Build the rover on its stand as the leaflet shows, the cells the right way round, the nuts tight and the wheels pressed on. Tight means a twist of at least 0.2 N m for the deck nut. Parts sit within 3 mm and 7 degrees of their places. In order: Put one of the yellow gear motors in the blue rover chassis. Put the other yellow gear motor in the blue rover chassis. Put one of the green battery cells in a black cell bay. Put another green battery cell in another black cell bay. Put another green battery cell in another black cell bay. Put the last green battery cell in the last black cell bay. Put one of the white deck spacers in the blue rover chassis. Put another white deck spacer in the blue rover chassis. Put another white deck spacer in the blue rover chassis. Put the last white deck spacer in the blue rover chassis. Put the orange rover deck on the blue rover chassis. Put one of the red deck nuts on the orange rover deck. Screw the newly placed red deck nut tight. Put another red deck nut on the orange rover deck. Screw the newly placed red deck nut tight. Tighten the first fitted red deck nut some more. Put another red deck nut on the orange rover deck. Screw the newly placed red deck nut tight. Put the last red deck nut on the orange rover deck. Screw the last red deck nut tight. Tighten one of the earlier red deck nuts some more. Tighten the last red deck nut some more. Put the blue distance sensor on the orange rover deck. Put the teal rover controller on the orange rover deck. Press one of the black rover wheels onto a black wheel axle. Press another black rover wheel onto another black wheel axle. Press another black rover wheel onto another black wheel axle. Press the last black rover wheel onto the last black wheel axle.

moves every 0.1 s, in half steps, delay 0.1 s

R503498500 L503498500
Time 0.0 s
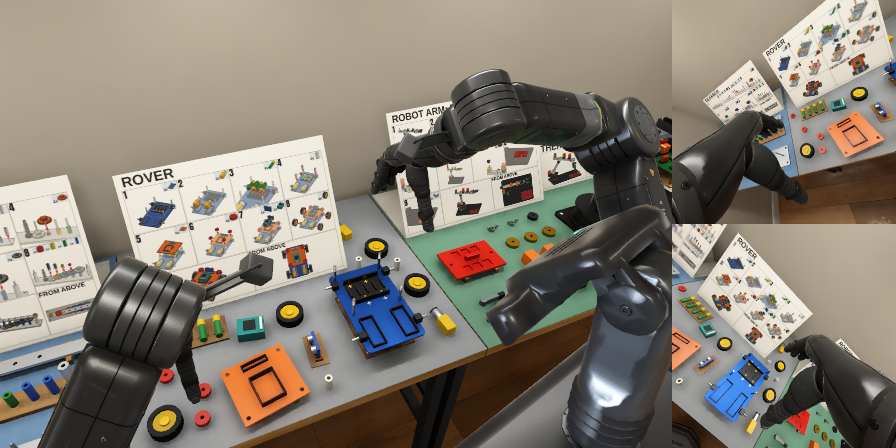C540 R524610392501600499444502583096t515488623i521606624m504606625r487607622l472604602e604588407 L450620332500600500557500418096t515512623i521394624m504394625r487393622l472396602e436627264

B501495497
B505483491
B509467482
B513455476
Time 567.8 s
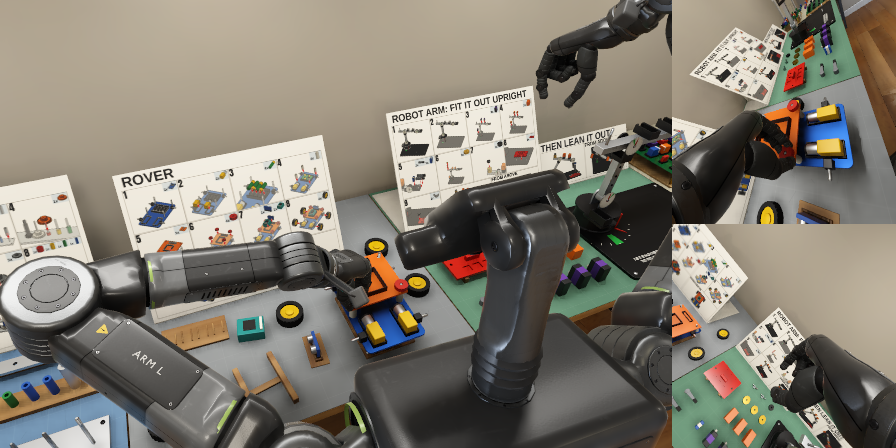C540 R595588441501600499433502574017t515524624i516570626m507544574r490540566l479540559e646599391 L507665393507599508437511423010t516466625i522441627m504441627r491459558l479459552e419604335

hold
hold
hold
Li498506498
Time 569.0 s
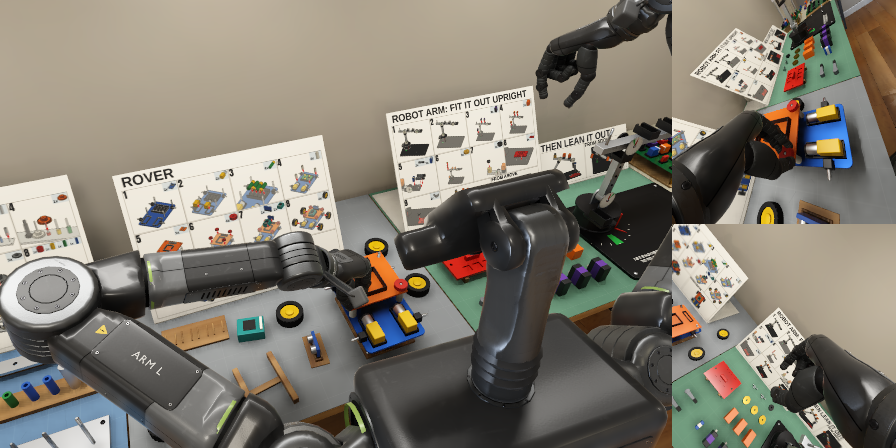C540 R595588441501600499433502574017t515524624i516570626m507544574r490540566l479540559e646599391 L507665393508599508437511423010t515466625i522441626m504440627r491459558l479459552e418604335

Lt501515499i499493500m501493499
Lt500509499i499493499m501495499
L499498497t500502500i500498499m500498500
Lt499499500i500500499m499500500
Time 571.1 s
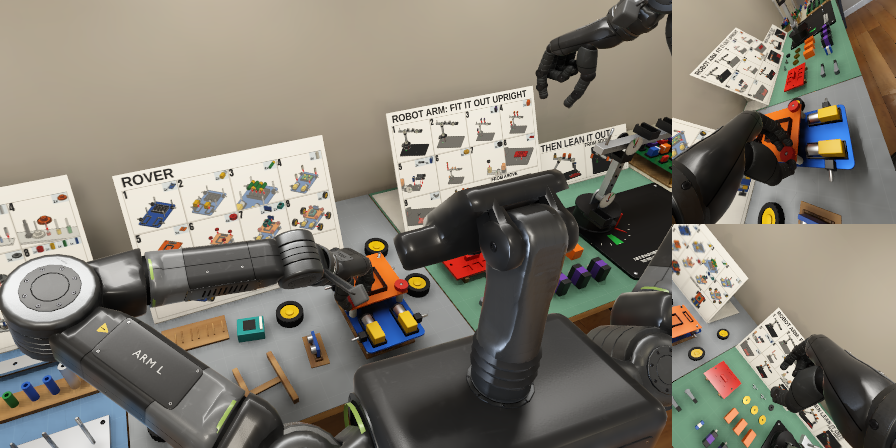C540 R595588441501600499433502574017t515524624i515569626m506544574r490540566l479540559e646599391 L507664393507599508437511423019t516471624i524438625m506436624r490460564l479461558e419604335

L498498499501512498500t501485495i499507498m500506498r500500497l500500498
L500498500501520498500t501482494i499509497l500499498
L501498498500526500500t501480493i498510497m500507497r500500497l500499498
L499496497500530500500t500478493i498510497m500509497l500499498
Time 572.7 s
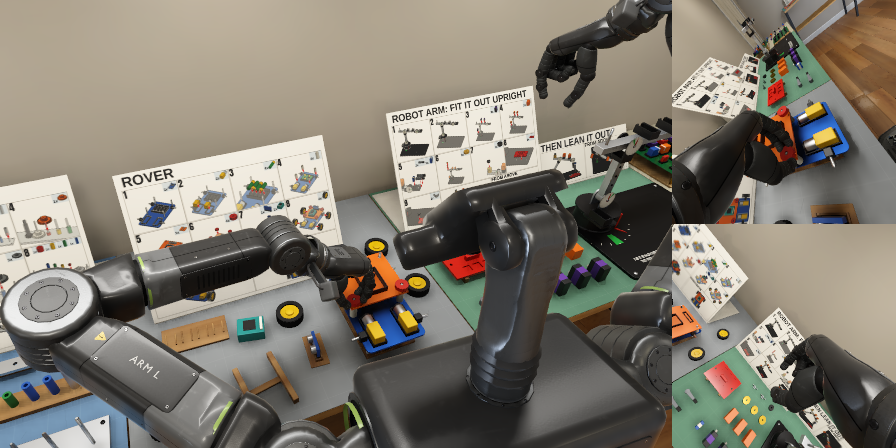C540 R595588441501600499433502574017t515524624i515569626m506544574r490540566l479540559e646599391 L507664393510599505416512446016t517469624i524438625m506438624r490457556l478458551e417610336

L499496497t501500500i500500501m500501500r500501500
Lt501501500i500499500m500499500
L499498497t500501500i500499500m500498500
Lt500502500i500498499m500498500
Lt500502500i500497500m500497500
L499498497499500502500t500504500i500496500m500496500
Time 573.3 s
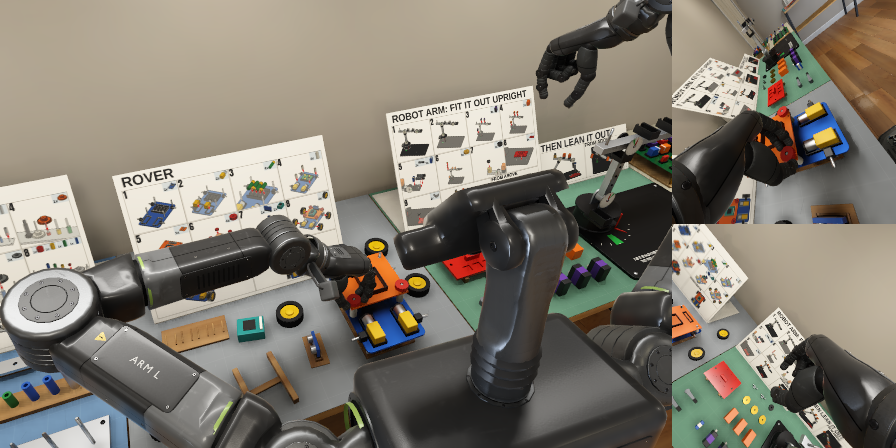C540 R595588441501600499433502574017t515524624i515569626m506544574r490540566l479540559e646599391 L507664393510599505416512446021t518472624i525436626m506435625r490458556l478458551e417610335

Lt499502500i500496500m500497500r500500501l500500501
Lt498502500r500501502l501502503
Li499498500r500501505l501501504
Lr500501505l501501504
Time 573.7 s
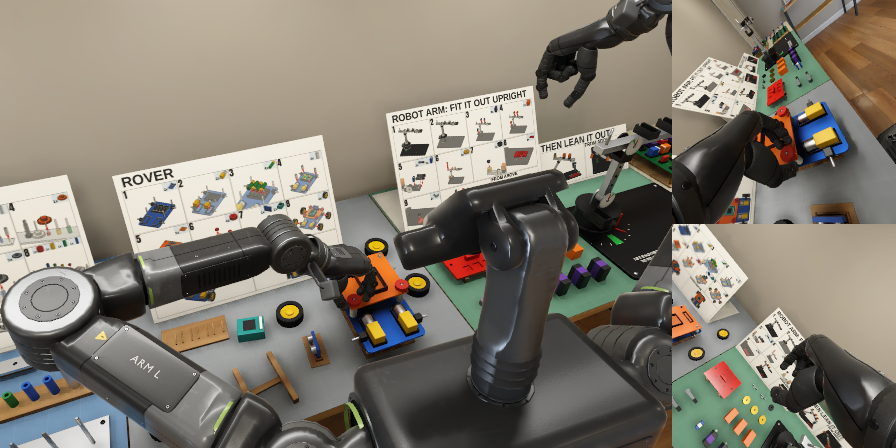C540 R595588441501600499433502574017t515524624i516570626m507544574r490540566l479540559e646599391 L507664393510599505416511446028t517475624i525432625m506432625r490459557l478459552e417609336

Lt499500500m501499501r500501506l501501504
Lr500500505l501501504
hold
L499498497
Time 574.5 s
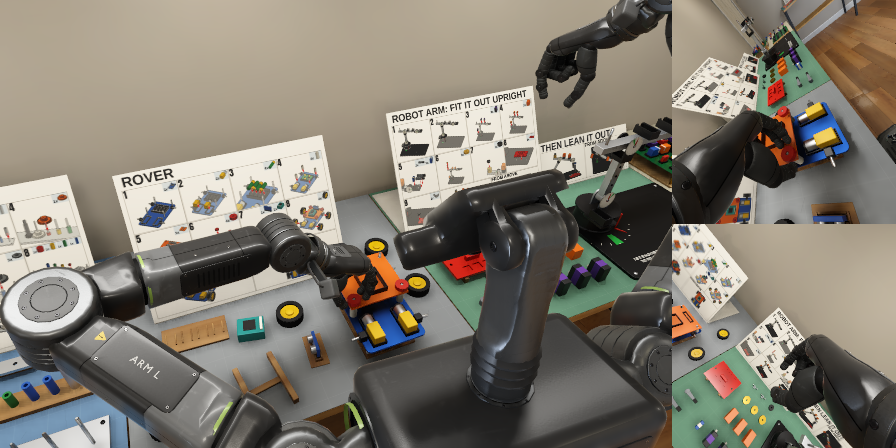C540 R595588441501600499433502574017t515524624i515569626m507544574r490540566l479540559e646599391 L507663393510599505416511446029t516475624i524431625m507431626r490460566l479461559e417609335

L500478496
L501478496
L499488497
hold
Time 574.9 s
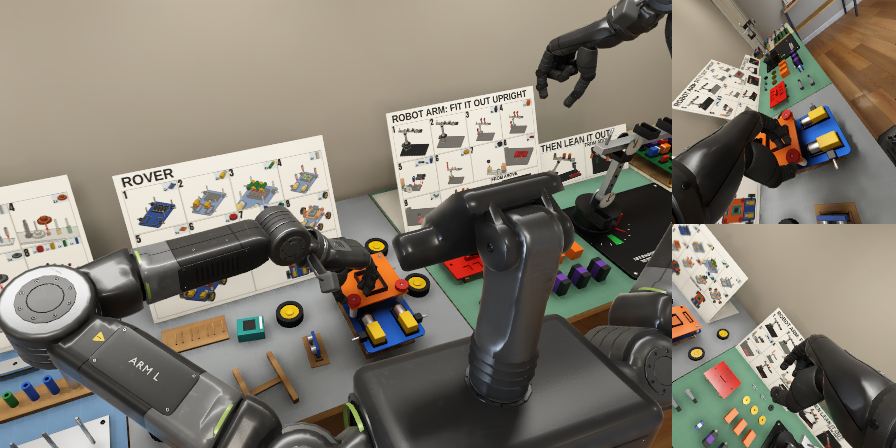C540 R595588441501600499433501574017t515524624i515569626m506544574r490540566l479540559e646599391 L507660393510599505416511446029t516475624i524431625m507431626r490460566l479461559e417607335

hold
hold
L494494498t499505500i500495500m500495500
L490488498
L477484498500496500500
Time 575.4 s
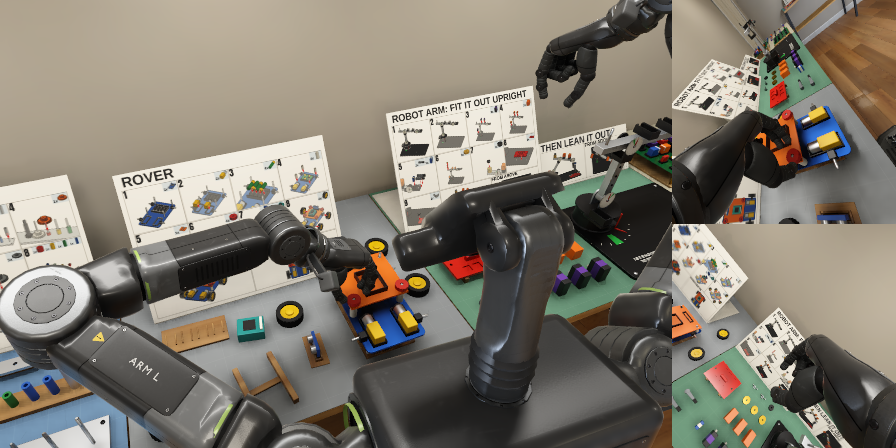C540 R595588441501600499433502574017t515524624i515569626m506544574r490540566l479540559e646599391 L507660393510599505416511446031t515476624i524430625m507430626r490460566l479461559e417608334

L467484498499488502500t500502500
L456486496497476503500
L452490496495468507500e493482463
L448490497495464509500
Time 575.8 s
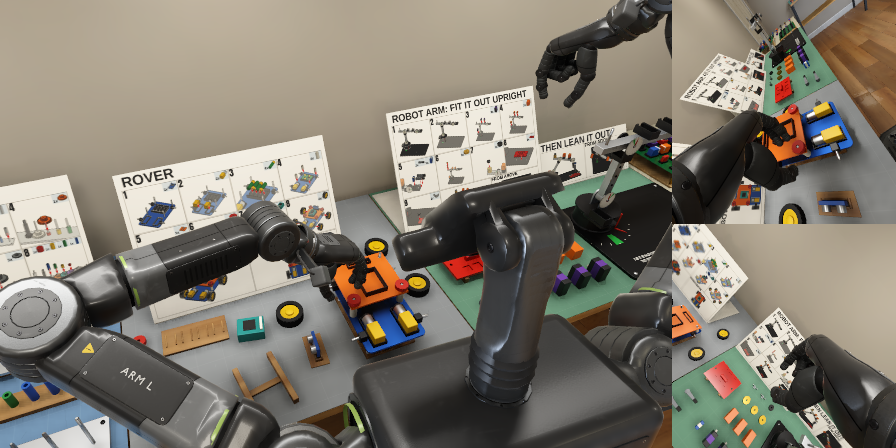C540 R595588441501600499433502574017t515524624i515569626m506544574r490540566l479540559e646599391 L501657393508600505421509440039t515480624i524426625m507426626r490460566l479461559e415608329

L446490496495462509500
L446492494493462508500
L446496494493460506500
L443498493496460505500
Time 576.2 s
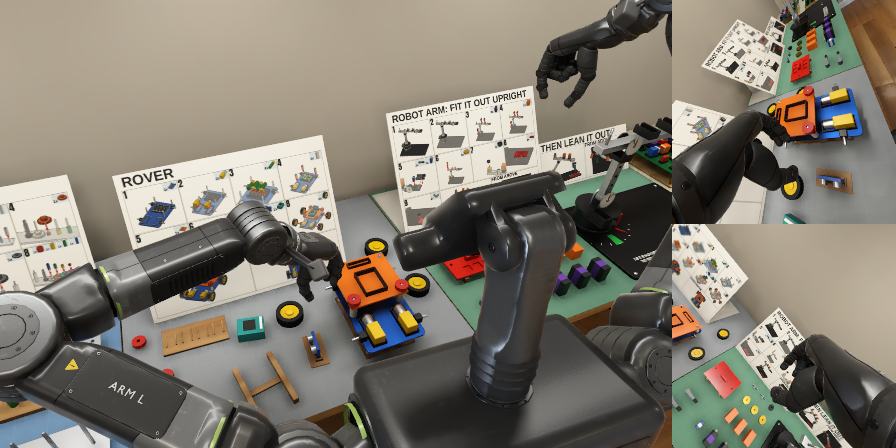C540 R595588441501600499433502574017t515524624i515569626m506544574r490540566l479540559e646599391 L490656393502600502438503422039t515480624i524426625m507426626r490460566l479461559e414605322

L441502492499460502500e491502458
L442504490499462502500
L442506490499462502500
L442510488499460502500
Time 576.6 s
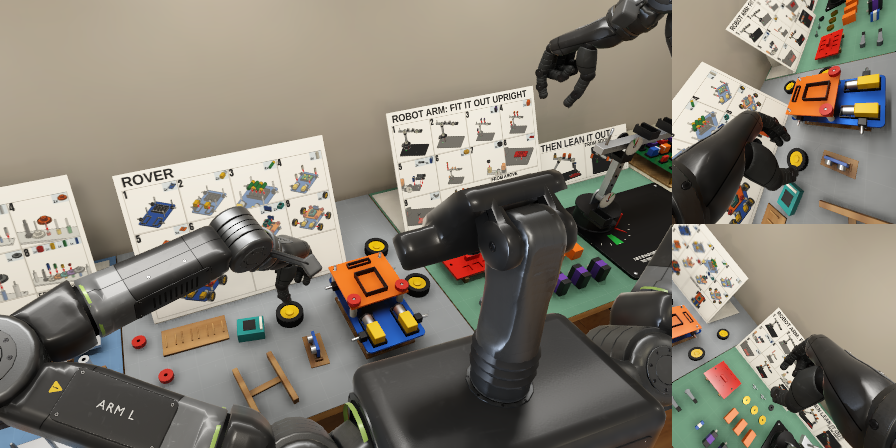C540 R595587441501600499433502574017t515524624i515569626m506544574r490540566l479540559e646599391 L479656392501600500461500408039t515480624i524426625m507426626r490460566l479461559e412605314

L444508489502460501500
L443508487500460500500
L442506488500460500500
L442508488499460502500
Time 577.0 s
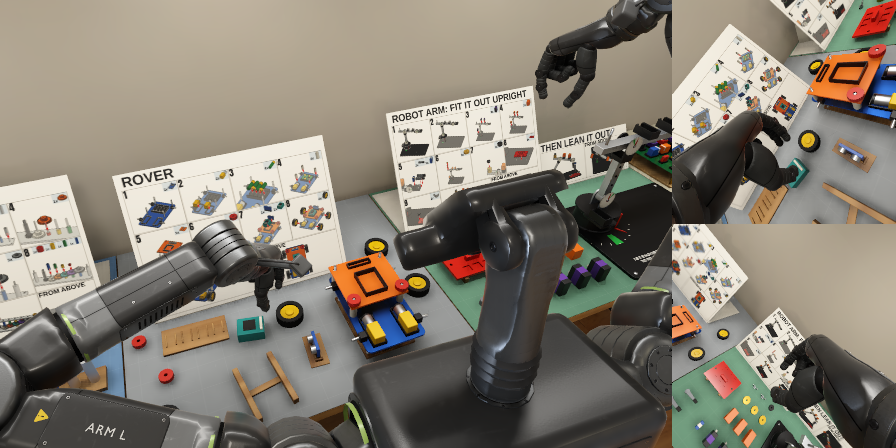C540 R595588441501600499433502574017t515524624i515569626m506544574r490540566l479540559e646599391 L468658390501600500487500401039t515480624i524426625m507426626r490460566l479461559e410610307

L444508489499460502500
L447510486499460502500
L449510482499460502500e497510475
L451510477500460500500
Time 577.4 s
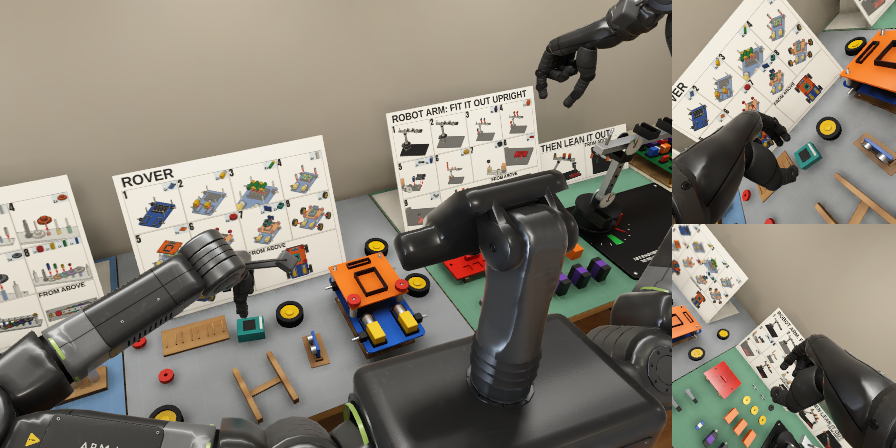C540 R595588441501600499433502574017t515524624i515569626m506544574r490540566l479540559e646599391 L456660388500600500514500401039t515480624i524426625m507426626r490460566l479461559e409614302

L451510472502460501500
L453512467500462500500
L454516465499462502500
L455516466499460502500
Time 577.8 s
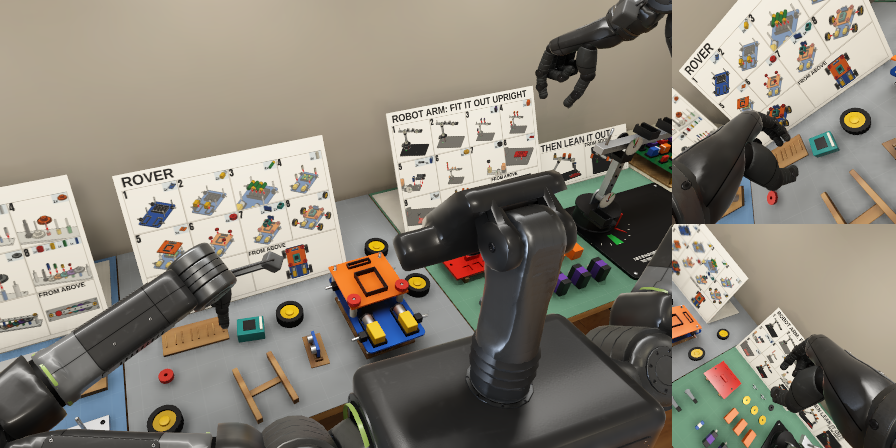C540 R595588441501600499433502574017t515524624i515569626m506544574r490540566l479540559e646599391 L448662384500600501537501407039t515480624i524426625m507426626r490460566l479461559e408618296

L455514467499460502500
L457512468500460500500
L458514469500460500500
L458516469500460500500
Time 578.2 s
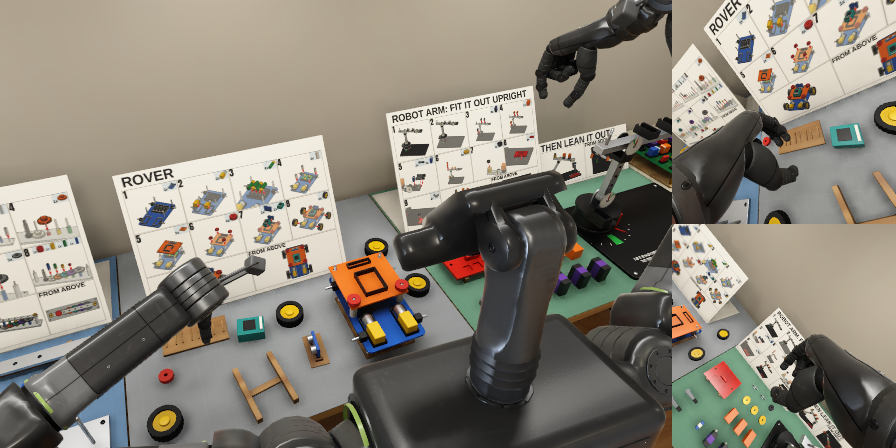C540 R595588441501600499433502574017t515524624i515569626m506544574r490540566l479540559e646599391 L437666377500600501563500423039t515480624i524426625m507426626r490460566l479461559e408623291

L458516469500462500500
L460516472499464502500
L464516476499468502500
L470522482499474502500
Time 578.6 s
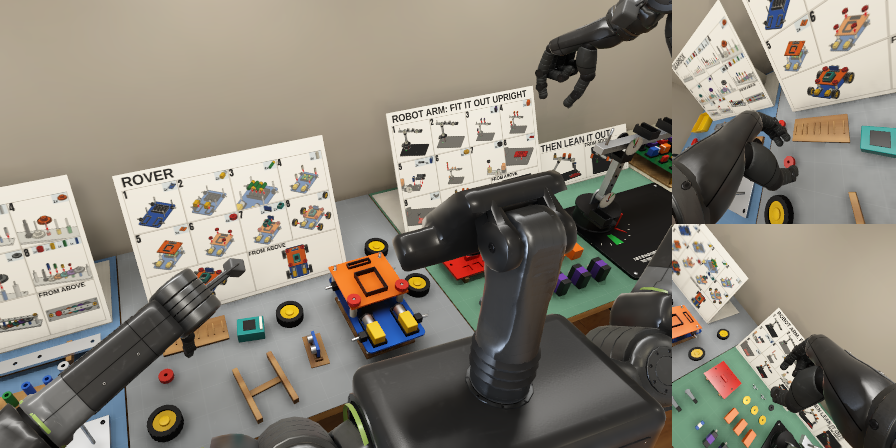C540 R595588441501600499433502574017t515524624i515569626m506544574r490540566l479540559e646599391 L429669371500600501581500442039t515480624i524426625m507426626r490460566l479461559e408627288

L477526487500478500500
L482528486500480500500
L484526485500482500500
L487520489500488500500
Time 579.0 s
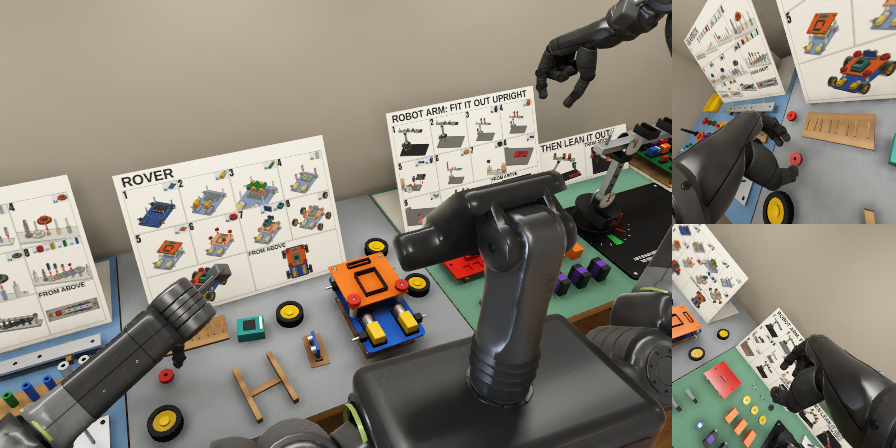C540 R595588441501600499433502574017t515524624i515569626m506544574r490540566l479540559e646599391 L424674368500600501590500456039t515480624i524426625m507426626r490460566l479461559e408628286

L492512493500492500500
hold
hold
hold
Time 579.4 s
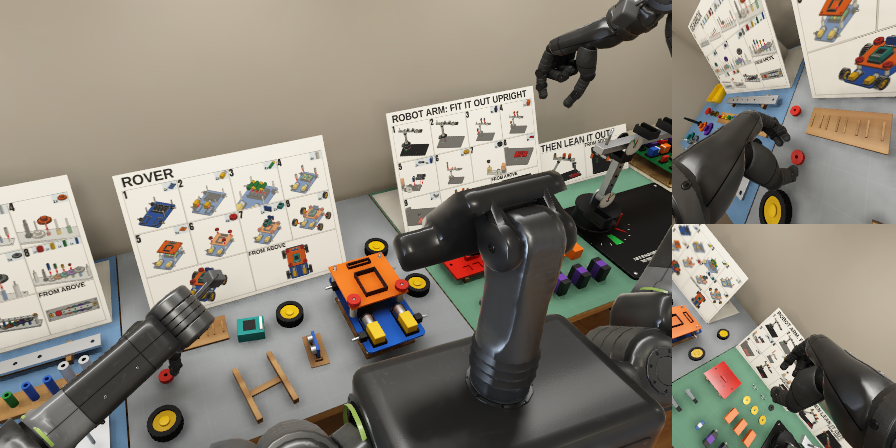C540 R595588441501600499433502574017t515524624i515569626m506544574r490540566l479540559e646599391 L422677366500600501592500462039t515480624i524426625m507426626r490460566l479461559e408629286

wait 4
L503500499
hold
hold
L502498501
hold
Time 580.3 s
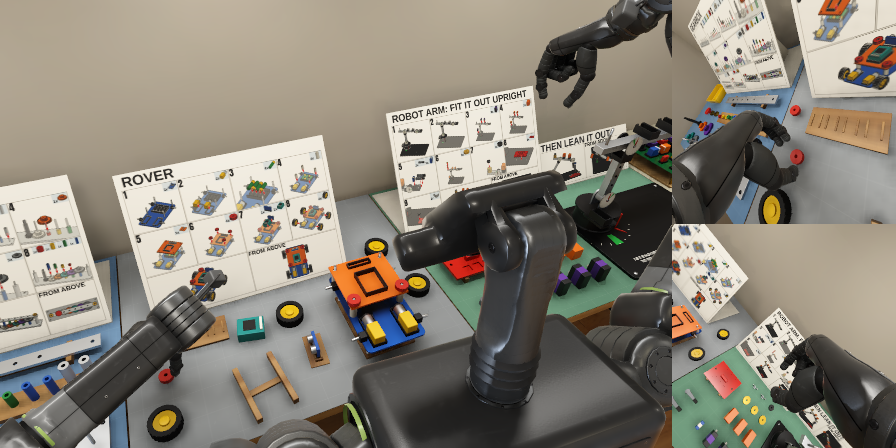C540 R595588441501600499433502574017t515524624i515569626m506544574r490540566l479540559e646599391 L422677366500600501592501462039t515480624i524426625m507426626r490460566l479461559e408629286

hold
L499502497
L499508497
L499514497
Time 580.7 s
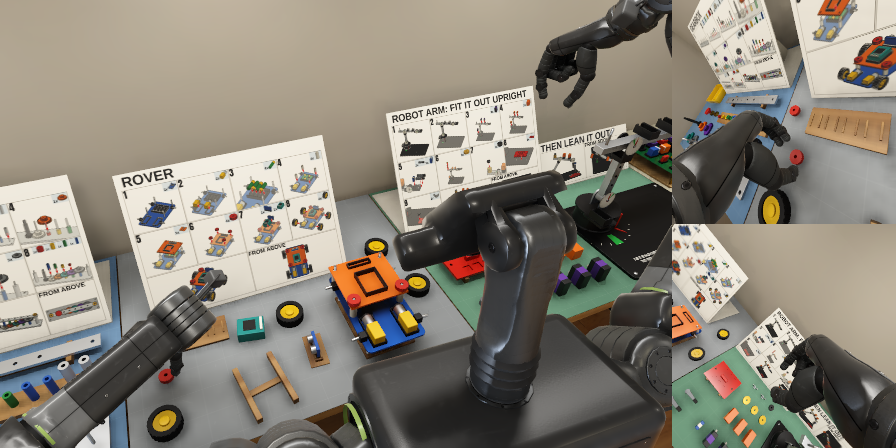C540 R595588441501600499433502574017t515524624i515569626m506544574r490540566l479540559e646599391 L422678366500600501592501462039t515480624i524426625m507426626r490460566l479461559e408629286

L501520498
L500522500
L500522500498500499500
L499518502
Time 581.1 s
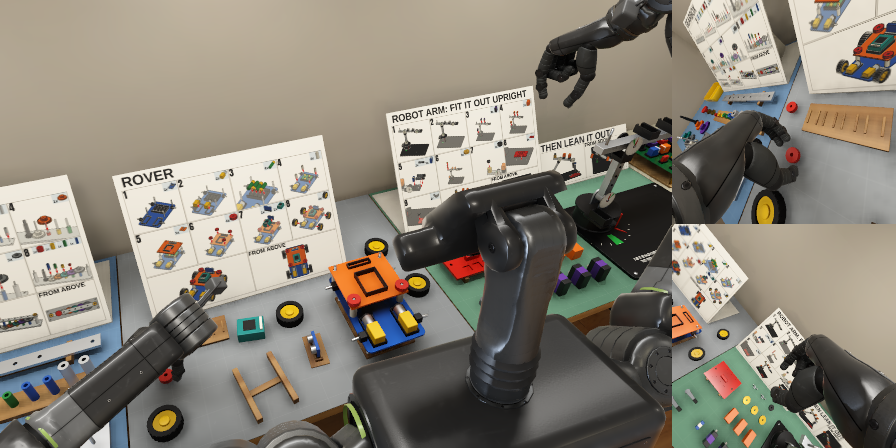C540 R595588441501600499433502574017t515524624i515569626m506544574r490540566l479540559e646599391 L422682366500600500592500462039t515480624i524426625m507426626r490460566l479461559e408630286

L499514502
hold
L499504497
hold
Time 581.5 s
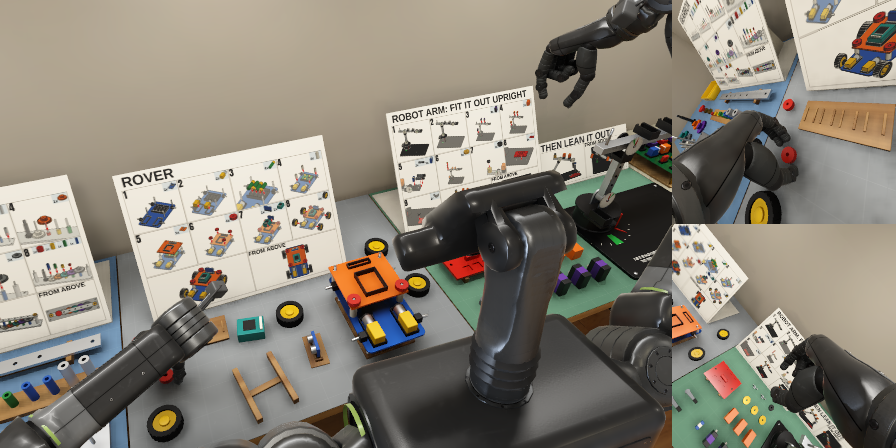C540 R595588441501600499433502574017t515524624i515569626m506544574r490540566l479540559e646599391 L422685366500600500592500462039t515480624i524426625m507426626r490460566l479461559e408630287

L501500498
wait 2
Lt500495500i500505500m500506500
hold
Lt500495500i500505500m500506500
